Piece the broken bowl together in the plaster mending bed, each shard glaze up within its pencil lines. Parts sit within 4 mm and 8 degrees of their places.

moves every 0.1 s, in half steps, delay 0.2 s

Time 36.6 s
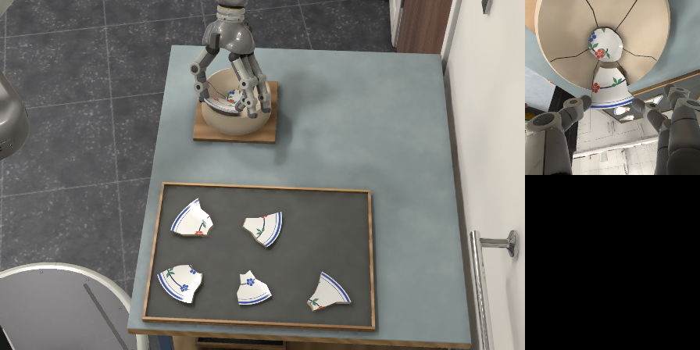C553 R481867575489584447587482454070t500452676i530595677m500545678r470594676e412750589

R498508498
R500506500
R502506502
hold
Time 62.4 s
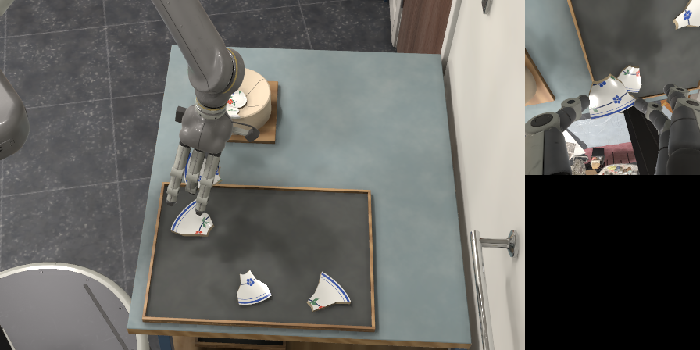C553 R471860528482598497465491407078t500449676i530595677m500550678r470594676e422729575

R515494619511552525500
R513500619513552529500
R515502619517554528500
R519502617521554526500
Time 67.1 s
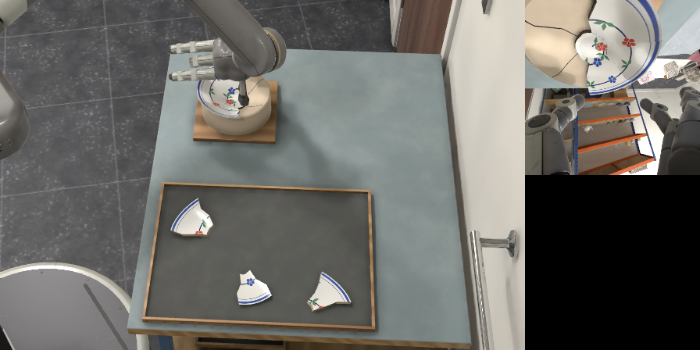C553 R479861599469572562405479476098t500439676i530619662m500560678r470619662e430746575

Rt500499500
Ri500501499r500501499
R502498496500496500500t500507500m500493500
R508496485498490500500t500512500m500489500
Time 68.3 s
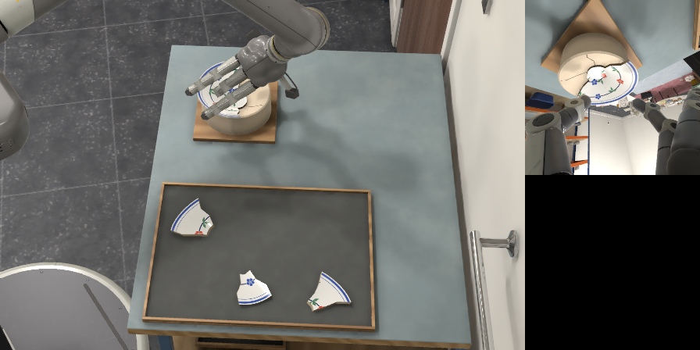C553 R489860577448583518446484417072t500450676i530623659m500546678r470625657e441752565

R534498422502412478500t500501500i500503497m500502500r500500499e478472519
R533500418504410479500i500504496m500502500r500501499e472462521
R531500418508410479500r500503497
R531498418512410481500r500503497
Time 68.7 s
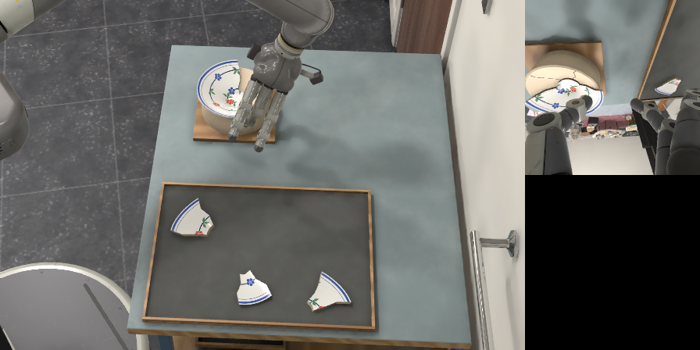C553 R498860558461591486507488401066t500453676i530621661m500542678r470622660e438746567

R531496416512412483500r500504496
R531498416515412486500
R531502416515410490500
R531508412511410493500
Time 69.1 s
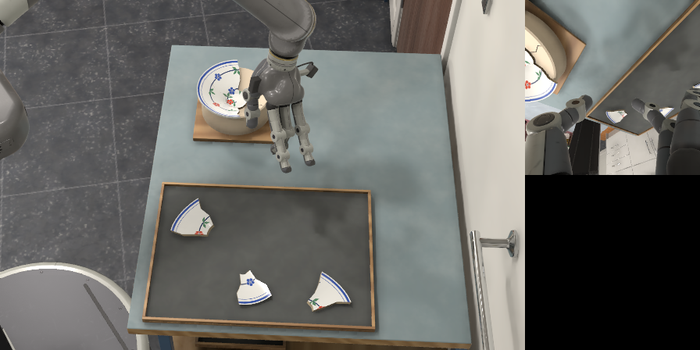C553 R507860537490597479574493433068t500453676i530621660m500544678r470621660e437731562

R531512412510412497500
R533516416508414499500
R535518418508414499500
R534518420508416499500
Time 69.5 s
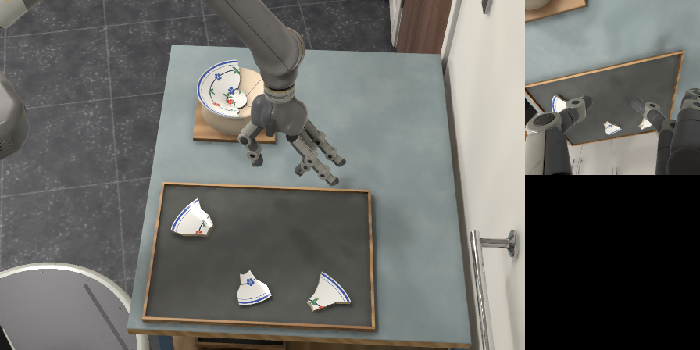C553 R514862520504599484599494487068t500453676i530621660m500544678r470622660e445722541

R534514420508418501500
R532514420506420503500
R531516418506420503500
R533518418506420503500
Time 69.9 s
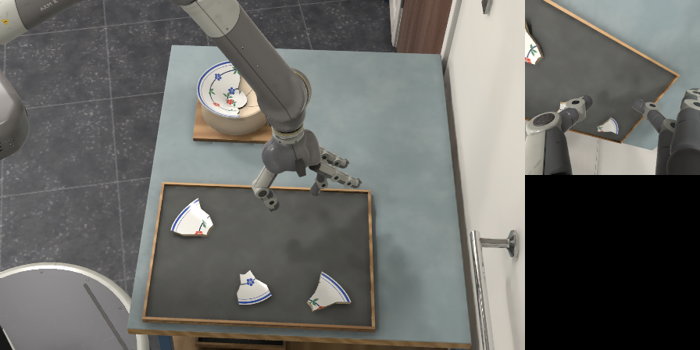C553 R523866501510599495582495556068t500453676i530621660m500544678r470622660e453722513

R533518418504420504500
R534518420503418506500
R536516422503418506500
R532522426503426506500
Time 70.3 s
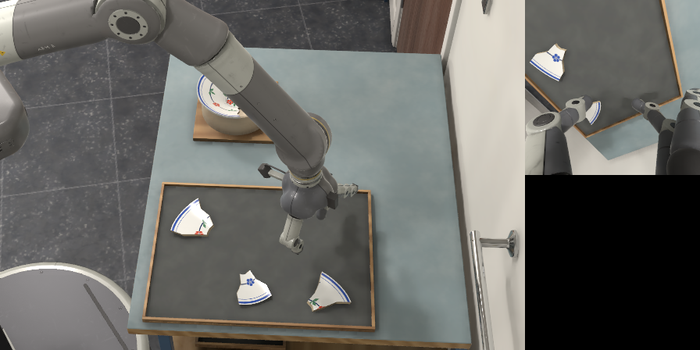C553 R529870486507600503541495591068t500453676i530621660m500544678r470622660e456731488

R525530435500434504500
R517536452500452502500
R513540470500474500500
R509536487498490500500
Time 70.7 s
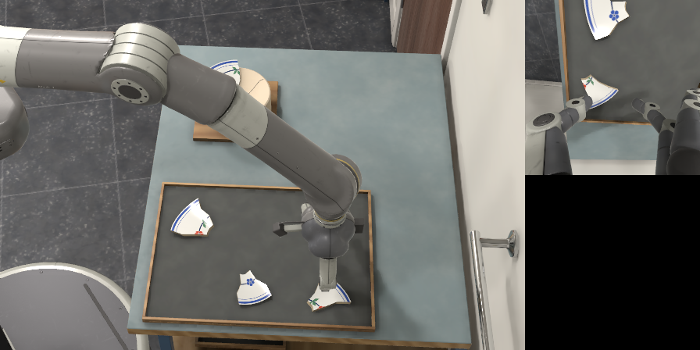C553 R535875471500600506487494599068t500453676i530621660m500544678r470622660e457748476

R504524496
R502510500
hold
hold
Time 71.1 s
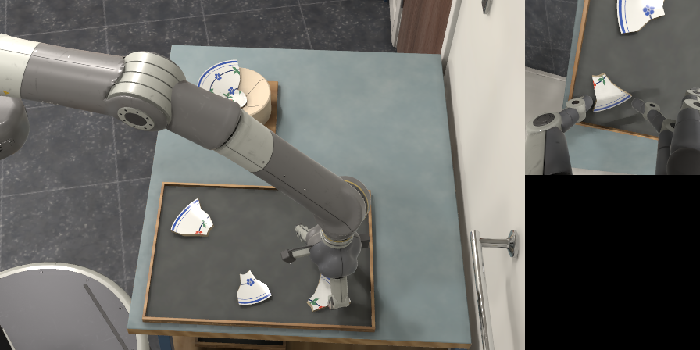C553 R536882468499600505479494598068t500453676i530621660m500544678r470622660e458755475

hold
hold
R498502500
R498504502
R500508502
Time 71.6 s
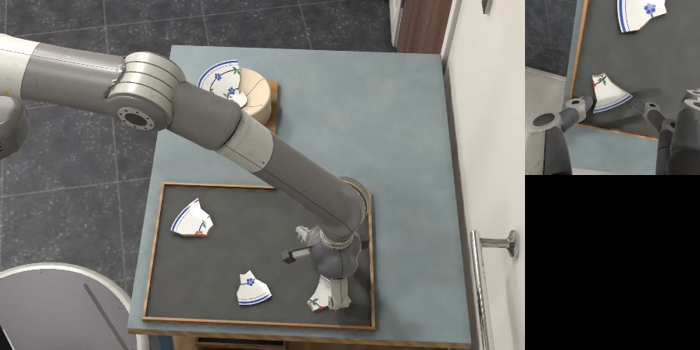C553 R536882468499600505480495598068t500453676i530621660m500544678r470622660e458754475

R500510502
R498512500
R498510498498498498500
R500508498
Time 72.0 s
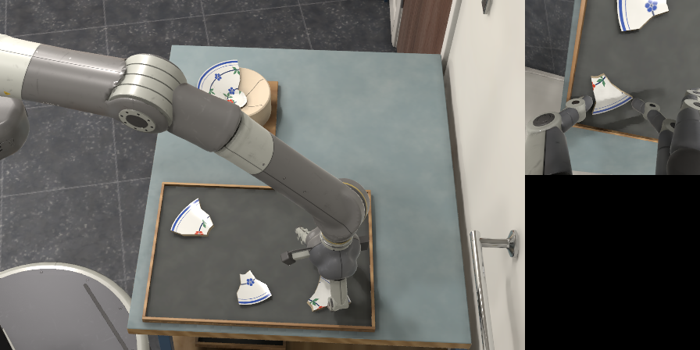C553 R536885468499600505480495598068t500453676i530621660m500544678r470622660e459756476

R502508500500500500500
R500508500
R500506500
R500506500
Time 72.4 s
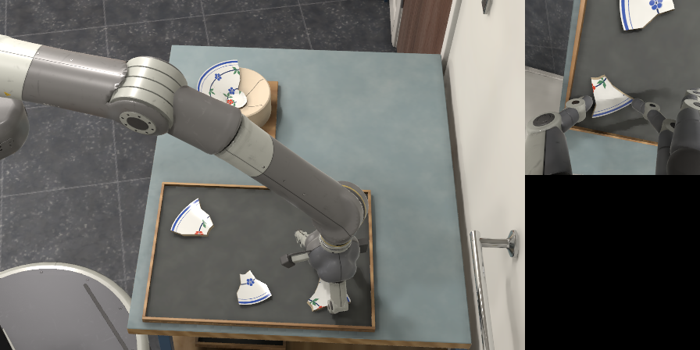C553 R536886468499600505479495598068t500453676i530621660m500544678r470622660e459758476

R498506500
R498506500
R500500500
hold
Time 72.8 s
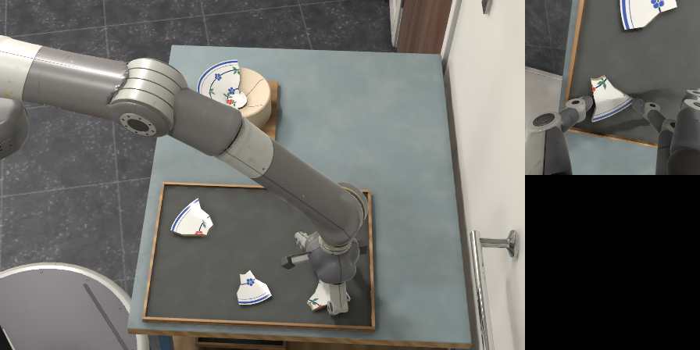C553 R536887468500600504479496598068t500453675i530621660m500545678r470622660e459758476

hold
hold
hold
Rm500501500
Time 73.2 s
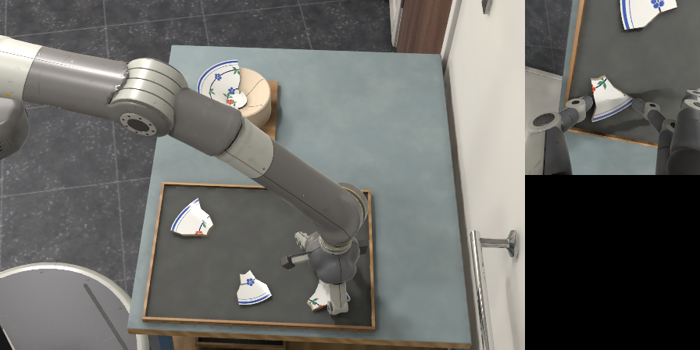C553 R536887468499600504479495598068t500453675i530621660m500545678r470622660e459758476

Rt500505500i500503497m500495500r500503497
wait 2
Rt500505500i500504496m500495500
Rt500502500i500504496m500497500
Rt500505499i500502498m500491498r500501499
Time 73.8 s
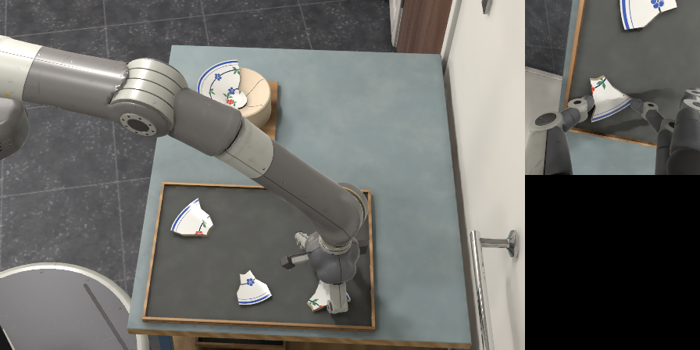C553 R536887468499600504479495598061t500457676i530620661m500542678r470621660e459758476

Rt500508499i500498502m500485497r500497502
Rt500509499i500495504m500484497r500493505
Rt500510499i500493505m500483497r500493505
Ri500493505r500496503
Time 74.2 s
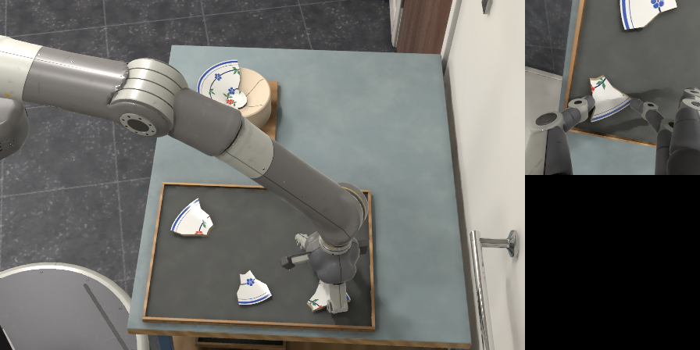C553 R536887468499600505479495598060t500457676i530616665m500541678r470612668e459758476

Ri500493505r500499501
Rt500510498i500493505
hold
Ri500499501
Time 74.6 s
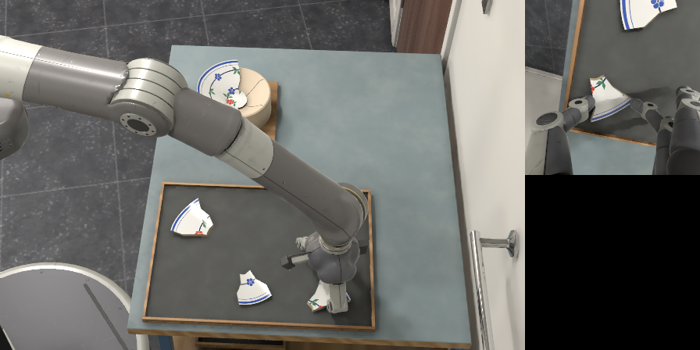C553 R536887468499600505479495598060t500458676i530609670m500541678r470608670e459758476

hold
R498496500
R498492500
R500486500
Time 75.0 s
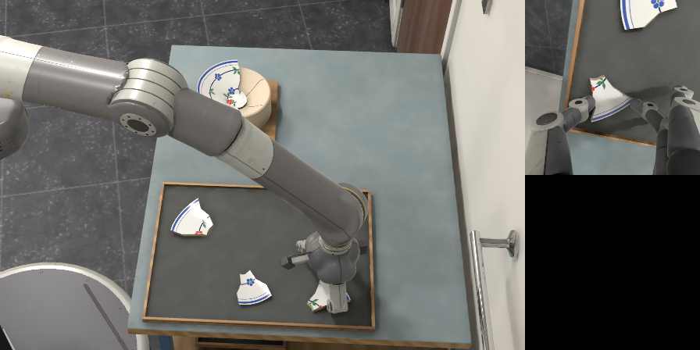C553 R536887468499600505479495598060t500458676i530606672m500541678r470609670e459758476

R500482500
R500482500
R498484500
R498488502
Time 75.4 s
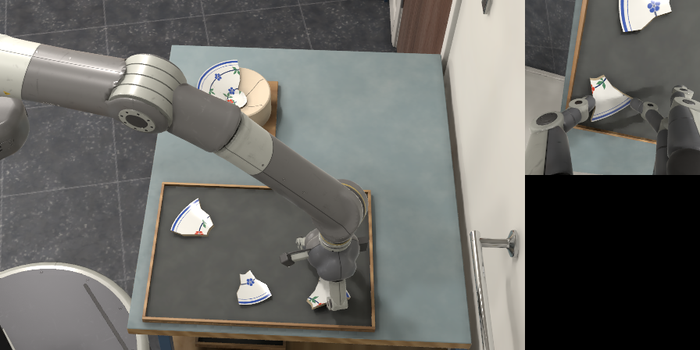C553 R536883468499600504479495598060t500458676i530606672m500541678r470609670e458755476

R500492502
R500496500
hold
hold
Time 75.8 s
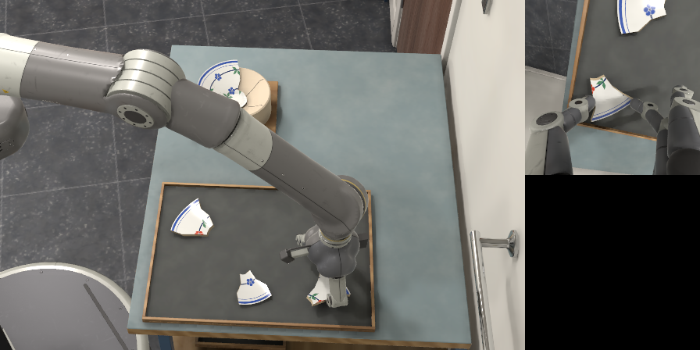C553 R536882468499600505479495598060t500458676i530606672m500541678r470609670e458753476

hold
R497492508
R492482521500500498500
R485470548504498496500
R478462573505494493500
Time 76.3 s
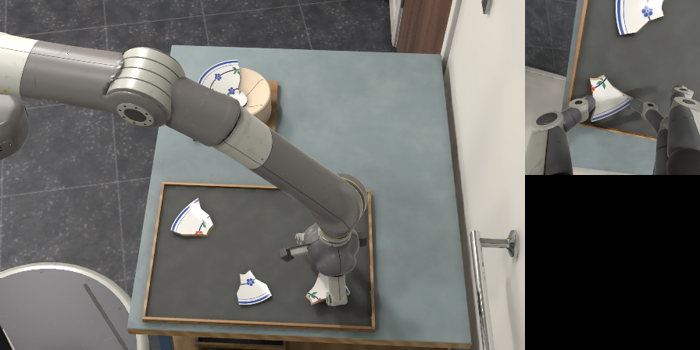C553 R535880470500600505479496598060t500458676i530606672m500541678r470609670e458750476

R470458592507492489500
R465458604511492489500
R463458605511492489500
R463460607513492489500
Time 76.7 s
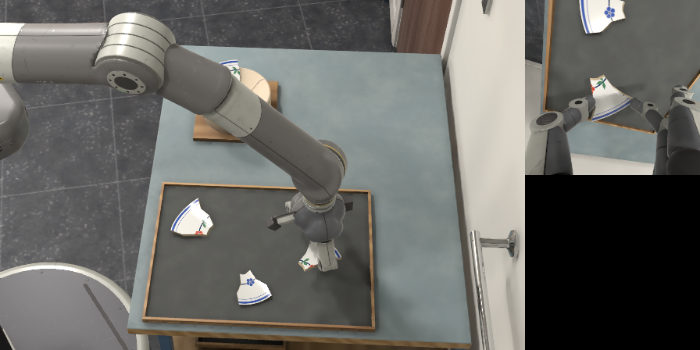C553 R529871489507599510474492596060t500458676i530606672m500541678r470609670e454733479

R462464609513492489500
R463466607513492489500
R464466609513490489500
R466466608513490489500
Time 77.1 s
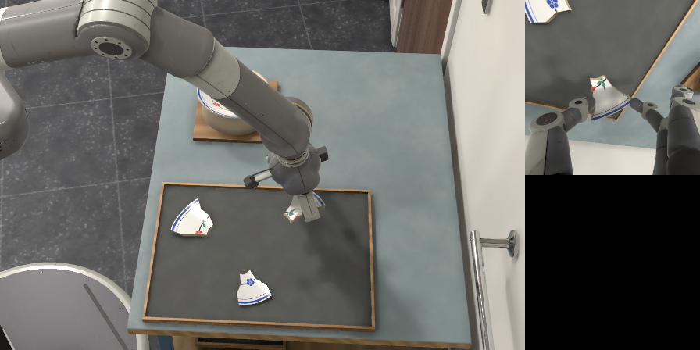C553 R521863514516597519467487593060t500458676i530606672m500541678r470609670e449720483

R466470610513492489500
R466478610513492489500
R466490612513490489500
R467500618515490488500
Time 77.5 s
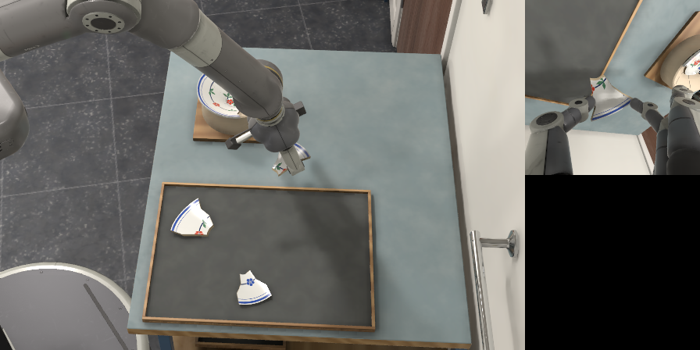C553 R513856542524592530458481589060t500458676i530606672m500541678r470609670e446713488

R465504619515490488500
R463504619515490488500
R461502619515492488500
R462500617515492490500
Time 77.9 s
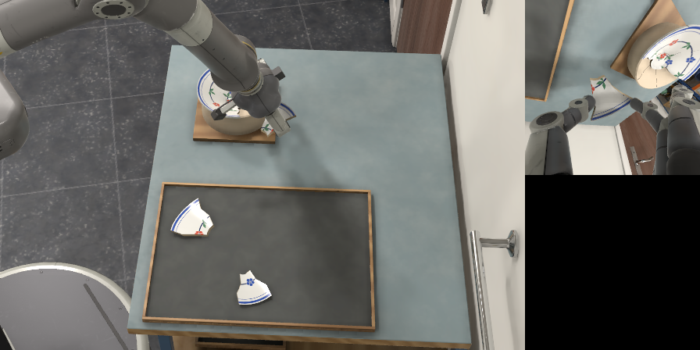C553 R505856569529586542450476583060t500458676i530606672m500541678r470609670e449714496

R460504617515490490500e516526540
R460510613515490488500e519534542
R466518598513492491500e519540542
R476526577509494493500e520544534
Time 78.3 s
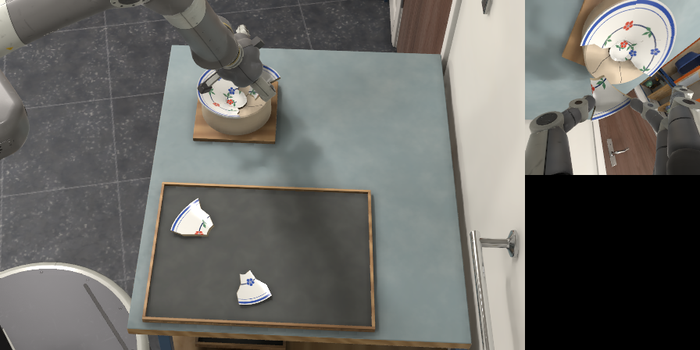C553 R497857591532579552444472578060t500458676i530606672m500541678r470609670e452719507

R485534548508496495500e519544524
R490538523e516540514
R493530509e513530505
R498518500e508518499
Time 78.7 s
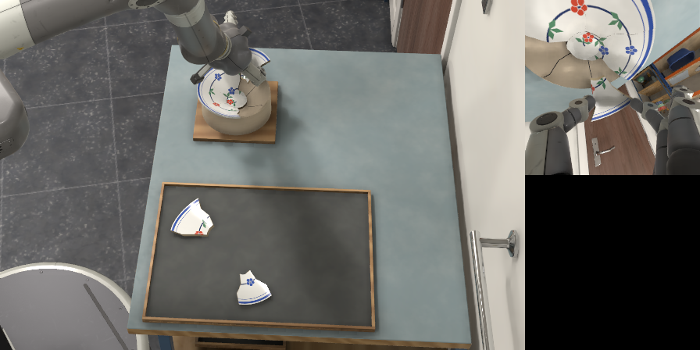C553 R493865604533576557440470574059t500458676i530606672m500541678r470609670e455728514

Re504510498
R500502498
hold
hold
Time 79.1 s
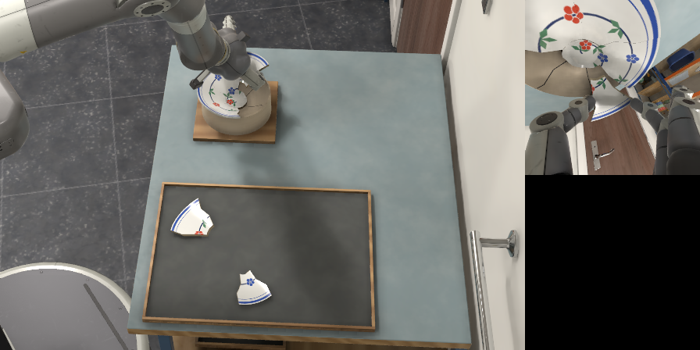C553 R493866604533575557440470574059t500458676i530606672m500541678r470609670e456731514

hold
R500502498500500498500
R500504496
R498508496502500498500
R500508496
R500508498
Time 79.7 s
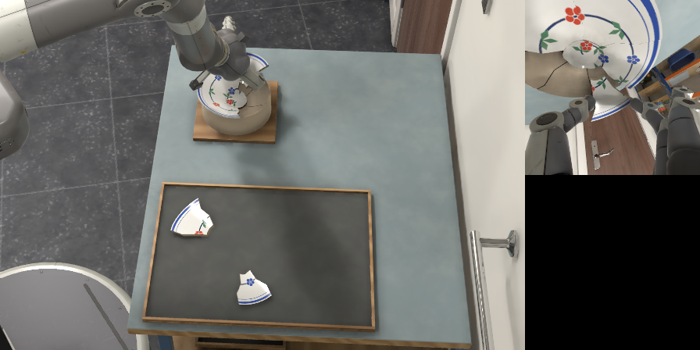C553 R493867604534575557440471574059t500458676i530606672m500541678r470609670e457732513

R498508500
R496508500
R498506500
R498504500
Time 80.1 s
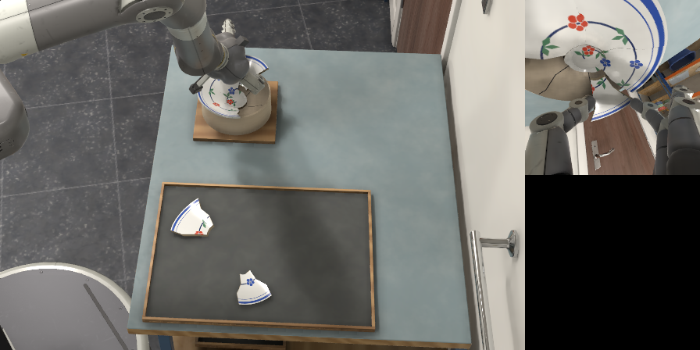C553 R493869603534574557440471574059t500458676i530606672m500541678r470609670e458733513

R498504500
hold
hold
R500500500
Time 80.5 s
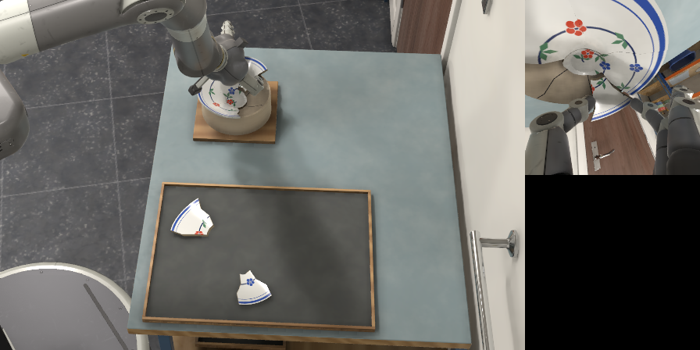C553 R492870603534574557440471574059t500458676i530606672m500541678r470609670e458734513

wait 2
Rt500504499m500491498
Rt500499500i500501500m500501500
Rt500498500m500502500
Rt500497500m500503500
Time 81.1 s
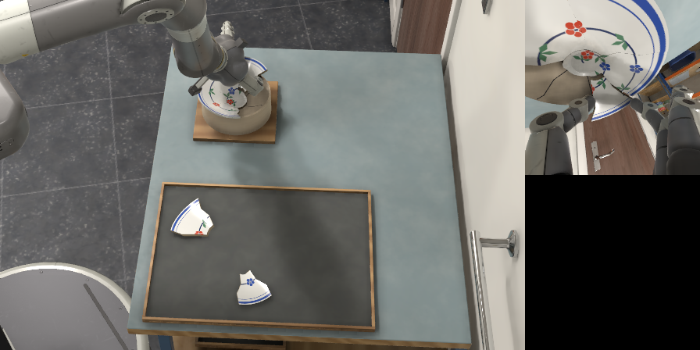C553 R492870603534574557440471574061t500457676i530606672m500542678r470609670e458734513

Ri500500501m500503500
Rt500497500i500509494m500502500r500508494
Ri500511492r500507495
Ri500513490
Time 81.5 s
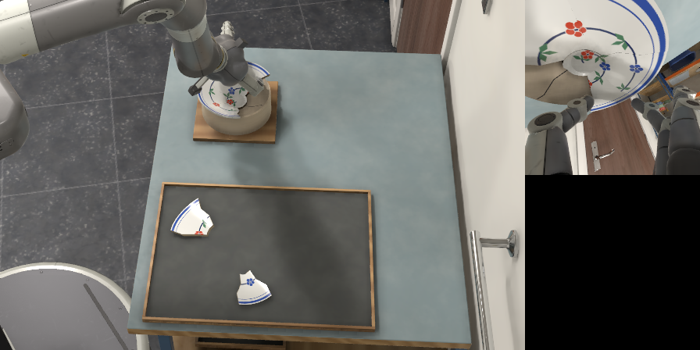C553 R492870603534574557440471574066t500455675i530607671m500544678r470610669e458734513

Ri500507495r500505496
R498498500i500505496r500505496
R498490500i500505496r500505496
R500480498i500506495r500505496
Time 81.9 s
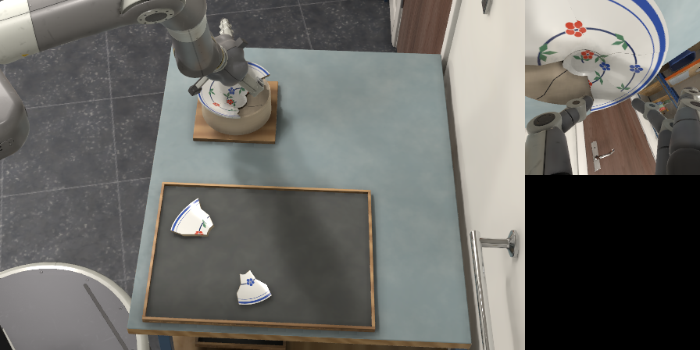C553 R492870603534574557440471574067t500454675i530618663m500544678r470616665e458734513

R502472498i500505495r500505496
R502464498r500505495
R500464500i500503497
R498472500i500505496r500505496
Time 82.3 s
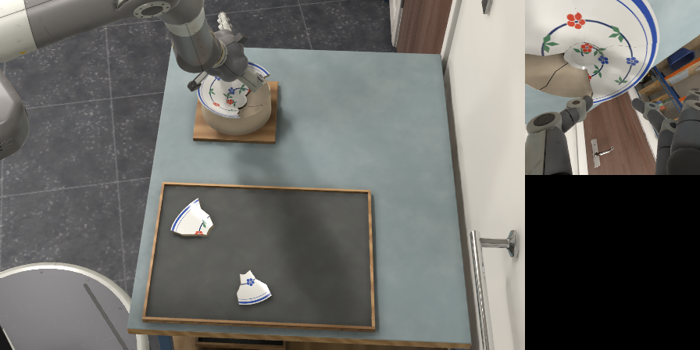C553 R492864603534574557440471574067t500454675i530621660m500544678r470621660e456729513

R500484500r500503497
hold
Ri500501499r500505496
Rr500503497
